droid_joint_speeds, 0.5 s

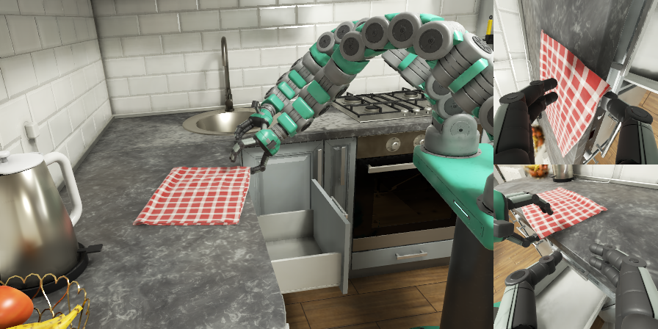R joints 6 16 21 20 43 20 -33, 750 -251 906, 48 75 -45, 84 -54 0, 40, tips 0 -29 146, 12 28 146, -12 28 147. L joints -38 16 -2 23 97 -14 -52, 750 -80 874, 78 25 -58, -55 -18 -82, 55, tips 0 37 145, 12 -35 146, -12 -35 146. Camera 598 1085 1324, 11 -93 -36, -99 -9 -6

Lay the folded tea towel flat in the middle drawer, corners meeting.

[0.00, 0.00, 0.00, 0.00, 0.00, 0.00, 0.00, 0.68, 0.000, 0.000, 0.000, 0.000, 0.000, 0.000, 0.000, 0.000, 0.000, -0.05, 0.01, 0.04, -0.02, 0.05, -0.02, -0.09, 0.57, 0.000, 0.000, 0.000, 0.000, 0.000, 0.000, 0.000, 0.000, 0.000]
